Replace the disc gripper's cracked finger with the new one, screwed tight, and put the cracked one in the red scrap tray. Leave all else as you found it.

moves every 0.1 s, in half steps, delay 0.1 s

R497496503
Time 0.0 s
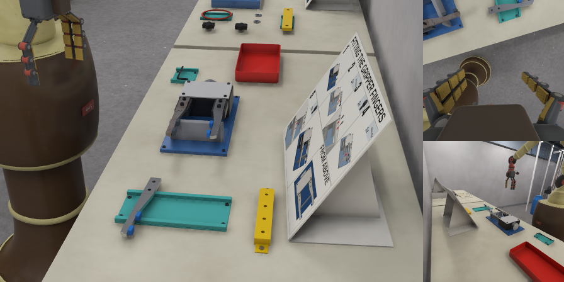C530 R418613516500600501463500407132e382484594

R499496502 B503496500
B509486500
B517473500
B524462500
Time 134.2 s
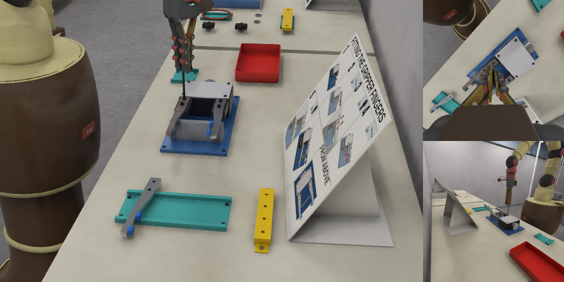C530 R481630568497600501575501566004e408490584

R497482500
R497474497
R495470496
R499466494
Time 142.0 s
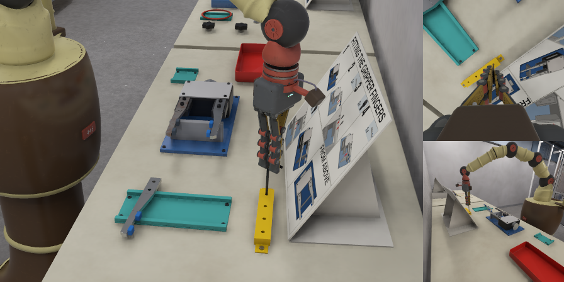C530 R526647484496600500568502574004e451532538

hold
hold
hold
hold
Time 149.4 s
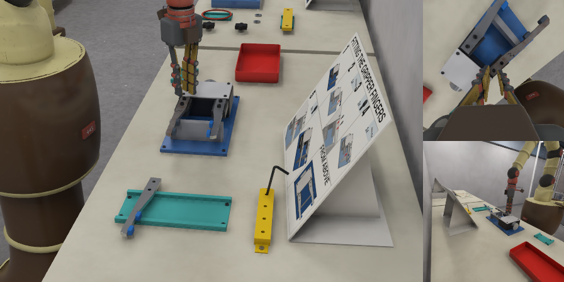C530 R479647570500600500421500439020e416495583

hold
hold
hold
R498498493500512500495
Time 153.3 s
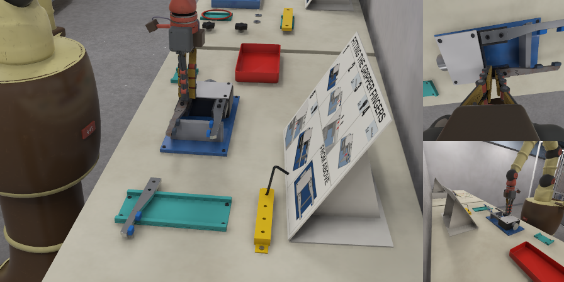C530 R481651570499600500482500402007e422496582

R499498502500428500500
R496498502500428500500
R496498502501428498500
R496498502500428500500
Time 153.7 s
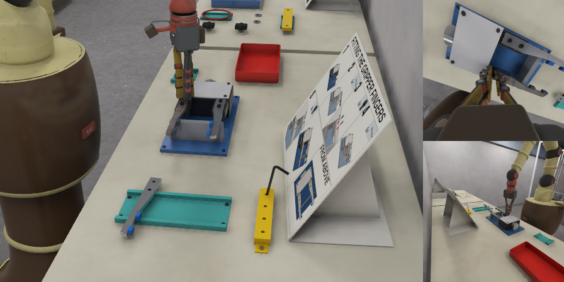C530 R481651570499600500536500407007e422496582

R496498502500428500500
R496498502500426500500
R496498502500426500500
R494498501500428500500
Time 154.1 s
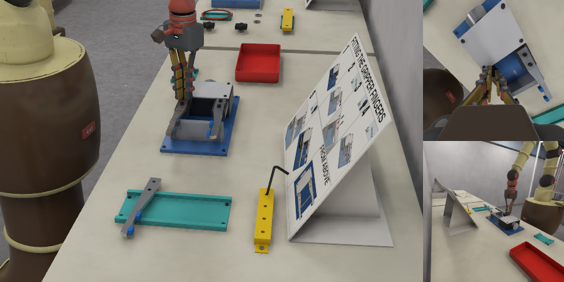C530 R480651571499600499579500439007e421496582

R494498501500428500500
R494498501500428500500
R494498501502428501500
R493498499502426501500
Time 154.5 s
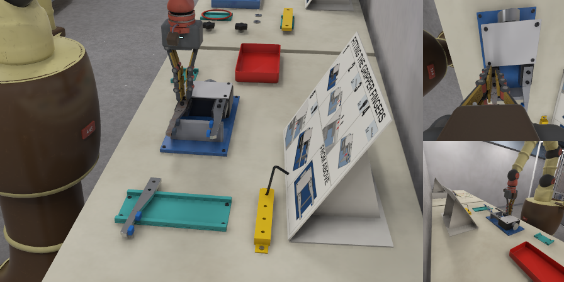C530 R480650571499600499599500488007e421496583

R493498499500426500500
R493498499500428500500
R494498498500428500500
R493498496500428500500
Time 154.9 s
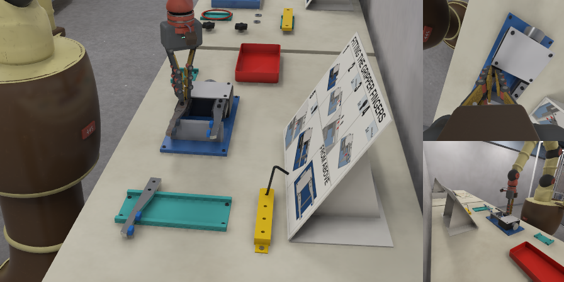C530 R479650571499600499591501541007e420495583

R493498496500430500500
R494498498502436501500
R495498496502446501500
R495498496500460500500
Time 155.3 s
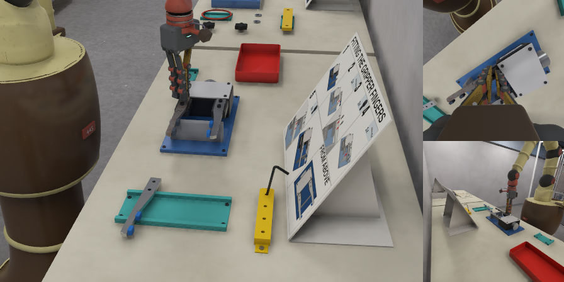C530 R479650571500600499564501577007e420495582

R495498496500472500500
R497498497500484500500
hold
hold
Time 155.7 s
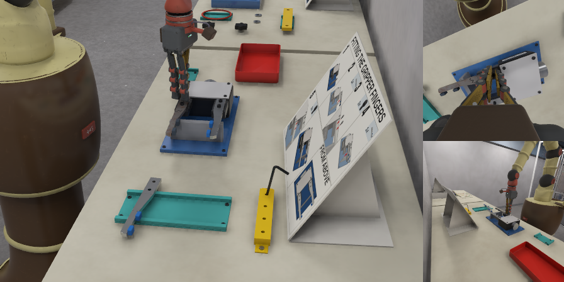C530 R478650570500600499544501590007e420495582

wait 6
R496498499500500500506
hold
hold
hold
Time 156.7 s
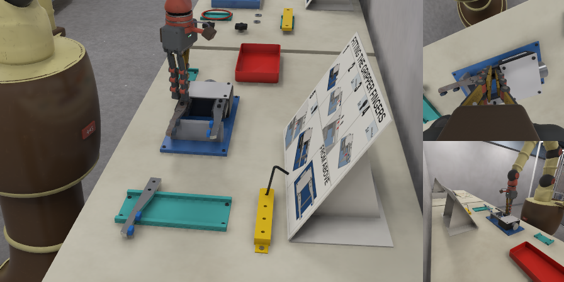C530 R478650570500600499544501590010e420495582

R498496499
hold
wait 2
R498496499500508500500
R498496499500520500500
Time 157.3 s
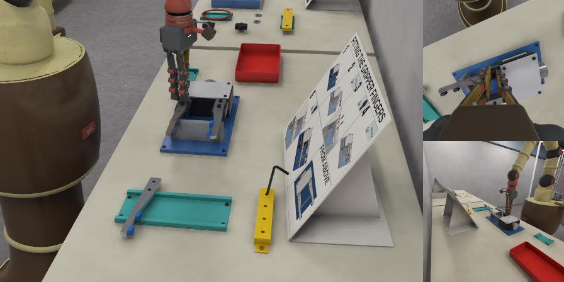C530 R478650570500600499545501590014e420495582

R499498502500538500500
R499498502500554500500
R500498503500568500500
R500498503498582499500
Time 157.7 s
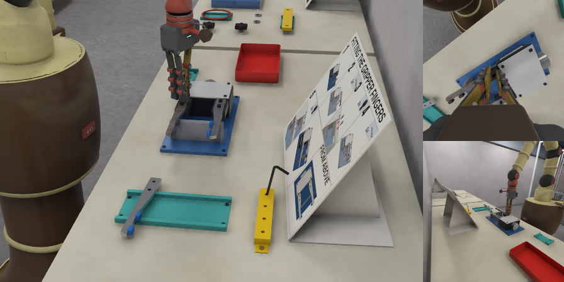C530 R478651571499600499566501575013e420495582

R499498502500592500500
R502496501500594500500
R503496500500594500500
R503498500498594499500
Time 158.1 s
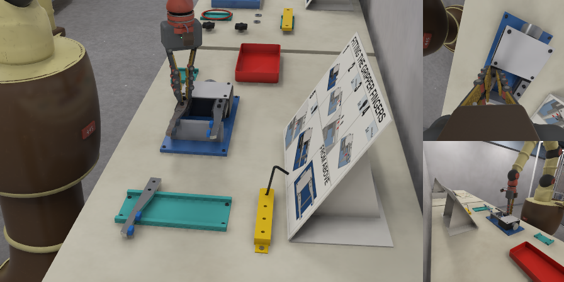C530 R479650571499600499598501519014e421495583

R501498498498594499500
R503498497500594500500
R501496496501594498500
R499496494501594498500
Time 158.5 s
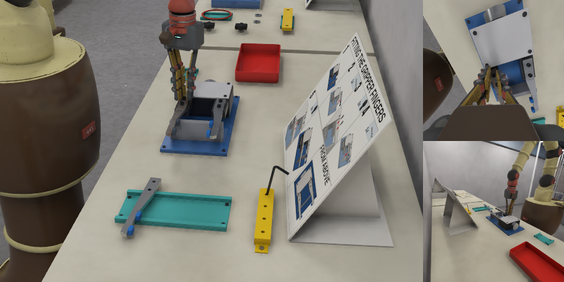C530 R480651571499600499587501451014e421496583

R499496494500594500500
R499498494500594500500
R499498494500594500500
R498498496500594500500
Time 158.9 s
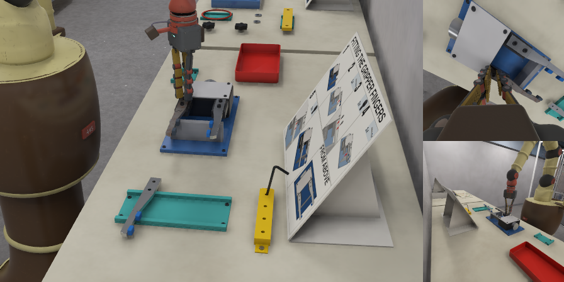C530 R481651570499600500535500406013e421496582

R498496496500594500500
R497496495498594499500
R495496493498596499500
R495498493500594500500
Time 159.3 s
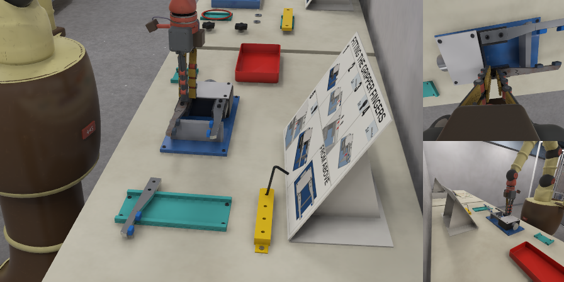C530 R481651569500600500466500406013e421496582

R495498493500588500500
R497498495500576500500
R497496497500562500500
R496496499500546500500
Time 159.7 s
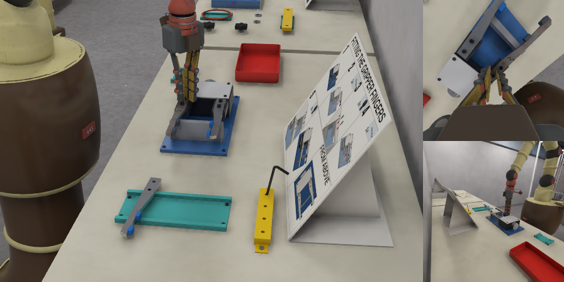C530 R480651568500600500416500446013e421496581

R496496499501528498500
hold
R498498499500502500500
hold
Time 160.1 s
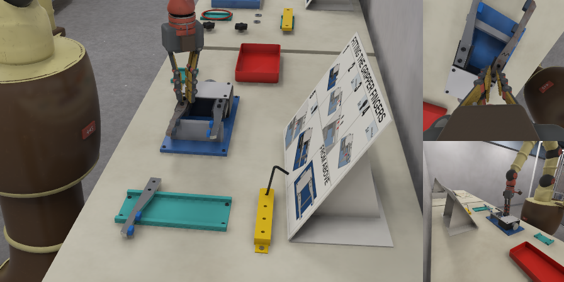C530 R480651568500600501406500467013e421496581

hold
R497496500
hold
R496496499500500500494
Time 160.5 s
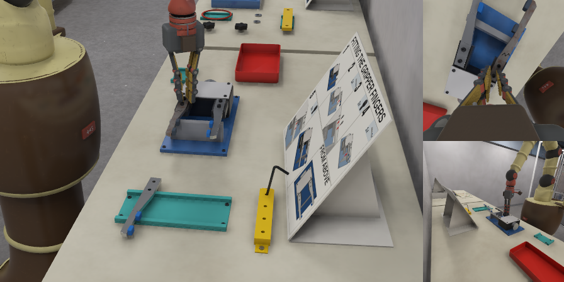C530 R480651568500600500406500467014e421496581

hold
hold
R498498499
hold
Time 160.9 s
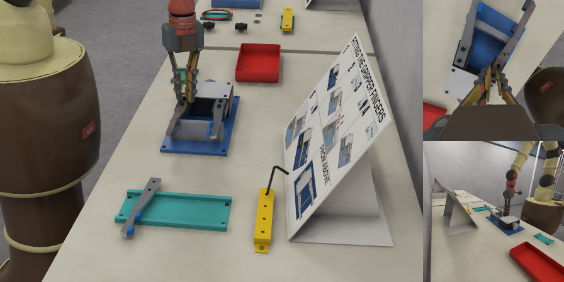C530 R480651568499600500406500467011e421496581

hold
hold
R497498500498500499497
hold
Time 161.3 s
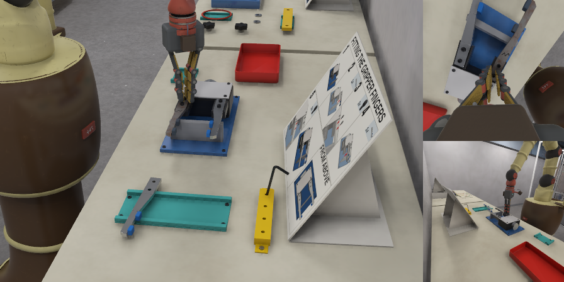C530 R480651568500600500406500467008e421496581

hold
R498498499502494501500
R498498499502484501500
R498498499501470498500
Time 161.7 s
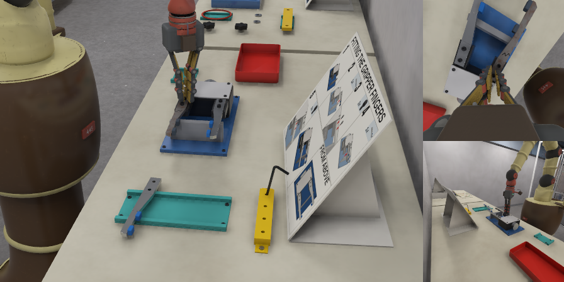C530 R480651568499600500407499464008e421496581

R498498499501458498500
R500498500500446500500
R500498500500436500500
R499498502500428500500
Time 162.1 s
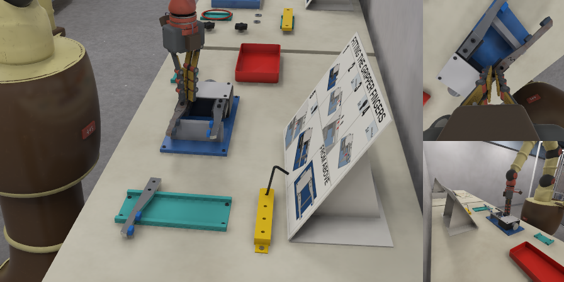C530 R480651569499600500425500434008e421496581

R499498502500426500500
R499498502500426500500
R497498503500426500500
R497498503500426500500
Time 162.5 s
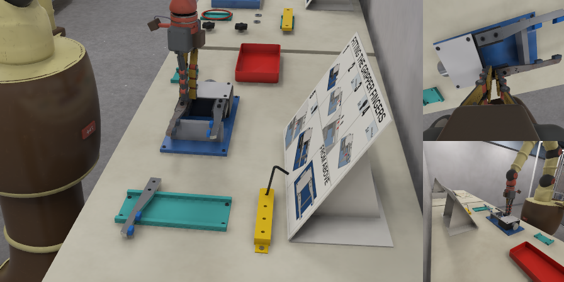C530 R481651569499600500470500405008e422496582

R497498503500426500500
R496498502500426500500
R496498502500426500500
R495498503500426500500
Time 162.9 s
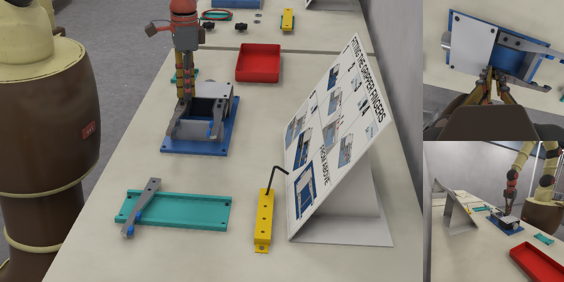C530 R481650570499600500525500403008e421496582

R496498502502426501500
R494498501502426501500
R493498502500426500500
R494498501500426500500
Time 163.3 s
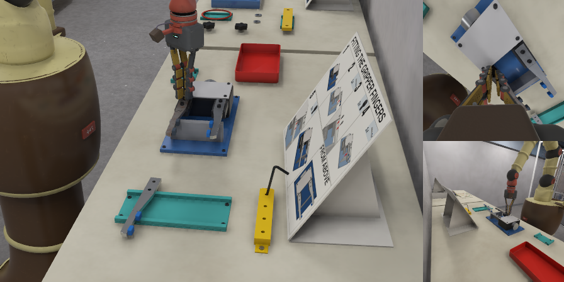C530 R481650571499600500567501426008e421496582

R493498499500426500500
R493498499500426500500
R493498499500426500500
R493498499500426500500
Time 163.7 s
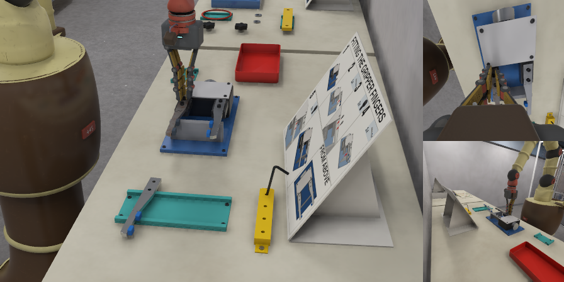C530 R480650571500600499598500480008e421496583

R491498498500426500500
R491498498500426500500
R493498496500426500500
R493498496500426500500
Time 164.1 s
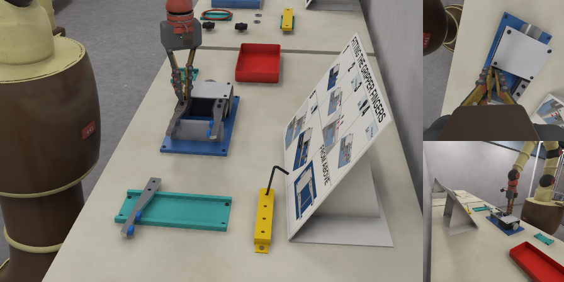C530 R479650571500600499594500534008e420495583

R494496495499428502500
R495496496499432502500
R495496496500440500500
R497496495500452500500
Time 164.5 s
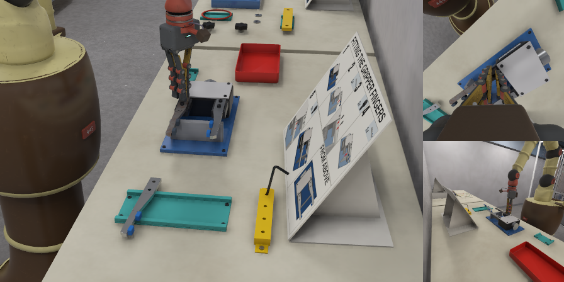C530 R478650571500600499564501577008e420495583

R498496496500464500500
R498496496500478500500
hold
hold
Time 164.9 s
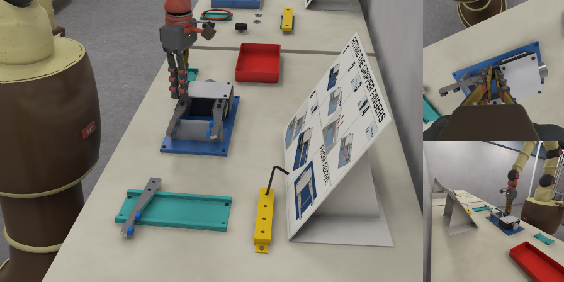C530 R478650570500600500545500590008e420495582

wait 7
R500496497500500500506
hold
hold
hold
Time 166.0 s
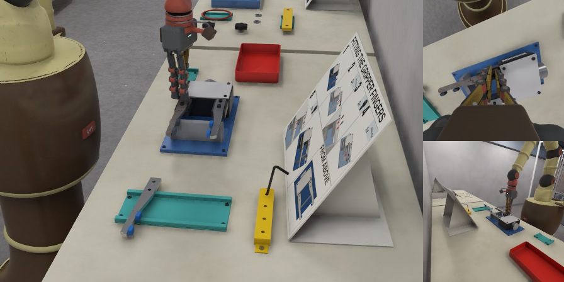C530 R478650570499600500544500590008e420495582

hold
hold
hold
hold
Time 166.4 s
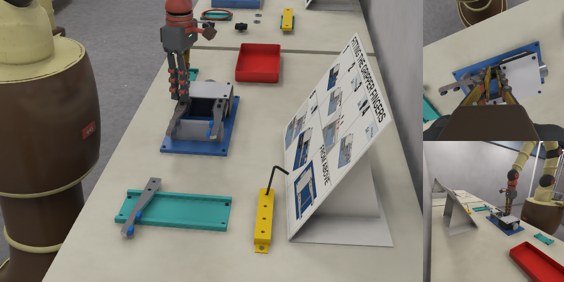C530 R479650570500600500544501590014e420495582

R497496500500508500500
R497496500500522500500
R497496500500538500500
R499498502498552499500
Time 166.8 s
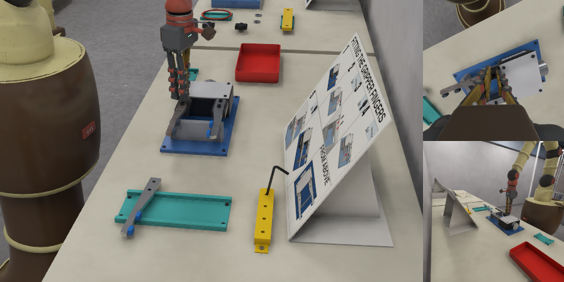C530 R478650570499600499551501586014e420495582

R500498503498568499500
R500498503500584500500
R502496501500592500500
R503498500500594500500
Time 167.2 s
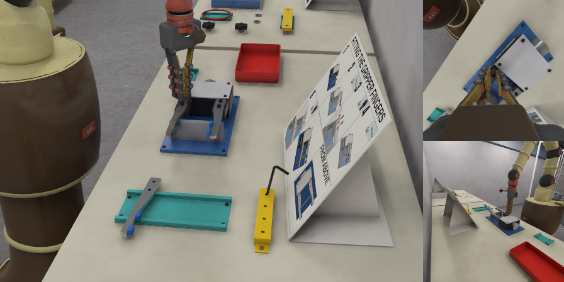C530 R479650571499600499586501551014e420495583

R503498500501594498500
R501498498500594500500
R501496498500594500500
R501498498498594499500
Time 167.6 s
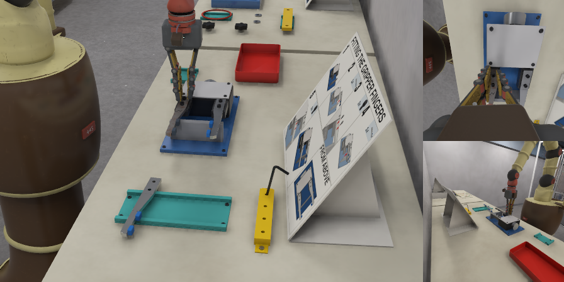C530 R480650571499600500599501484014e421496583

R501498496498594499500
R501498496500594500500
R501496496500594500500
R501496493500594500500
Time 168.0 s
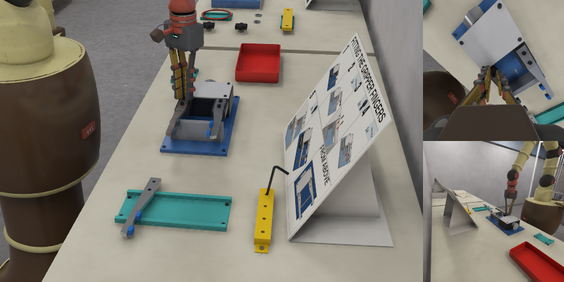C530 R480650571499600500565500424014e421496582

R498496493501594498500
R498498493501594498500
R497498495500594500500
R497498495500594500500
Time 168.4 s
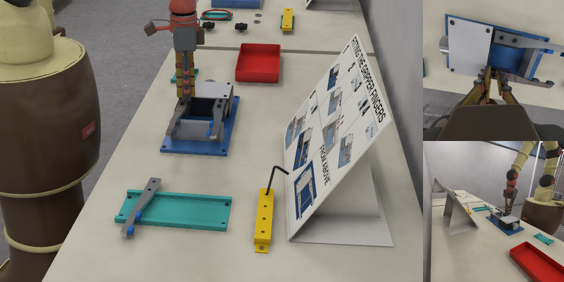C530 R481650570500600501500501400014e421496582

R497498495500594500500
R495496496500594500500
R495496496500588500500
R494496498498576499500
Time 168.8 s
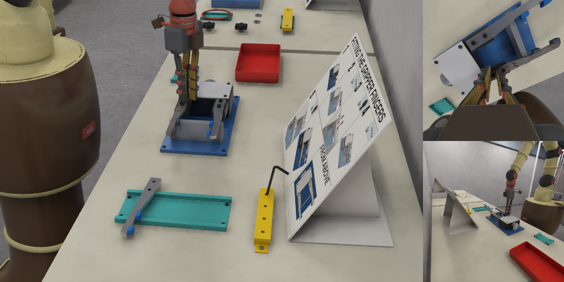C530 R481651569500600501442500418014e421496581

R494498498500562500500
R496498499500546500500
R497498497500528500500
R497496497500512500500
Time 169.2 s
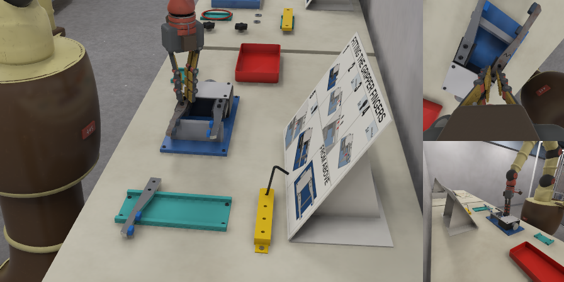C530 R480651568500600500408500462014e421496581

hold
hold
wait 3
R497496500500500500494
hold
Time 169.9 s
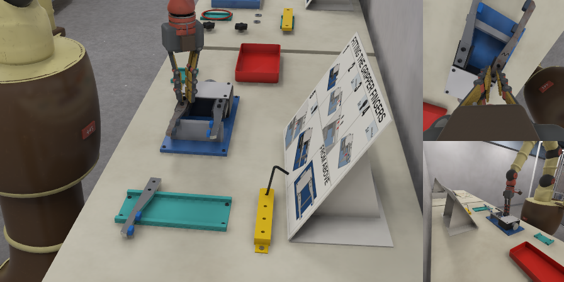C530 R480650568500600500406500467014e421496581

hold
R498498499
hold
hold
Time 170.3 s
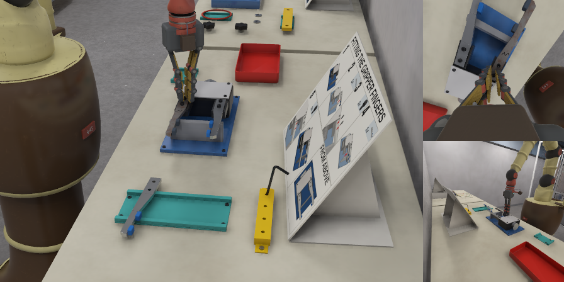C530 R480650568500600500406500467009e421496581

hold
R498498499500500500497
R498498499500498500500
R498498499500488500500
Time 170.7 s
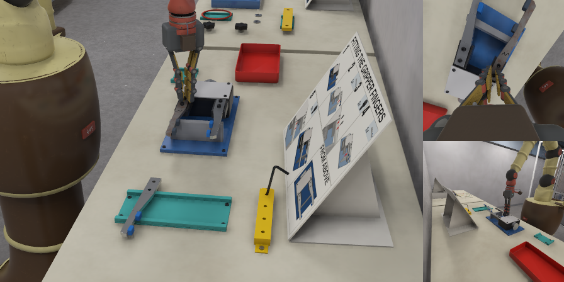C530 R480650568499600500406500467008e421496581

R498498499501478498500
R500498500501464498500
R499498502498452499500
R499498502498440499500
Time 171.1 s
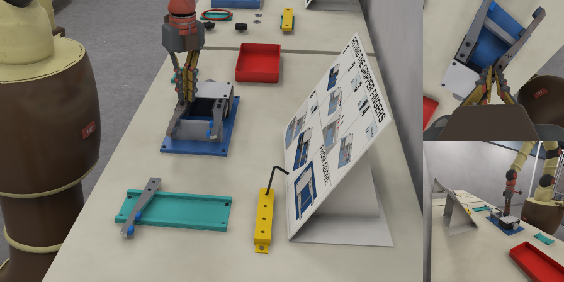C530 R480650569500600501415500448008e421496581

R499498502500432500500
R500498503502426501500
R500498503500426500500
R500498503500426500500
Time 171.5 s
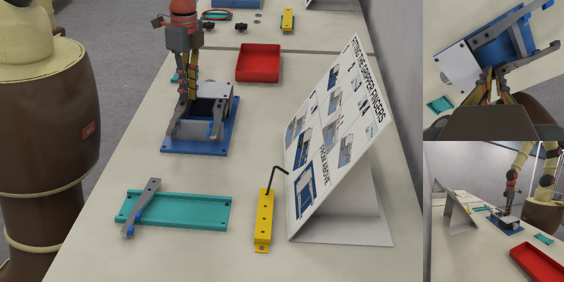C530 R481650569499600500451500413008e421496582

R497498503500426500500
R497498503500426500500
R497498503501426498500
R497498503503426500500
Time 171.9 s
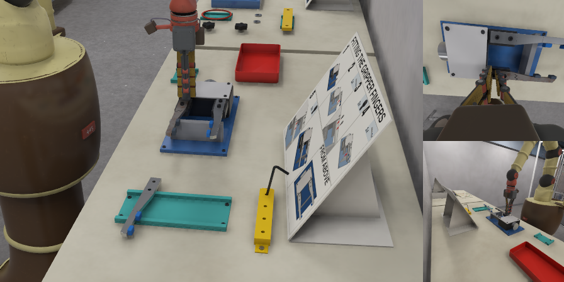C530 R481650570499600500505500400008e421496582

R497498503502426501500
R496498502500426500500
R496498502500426500500
R496498502500426500500
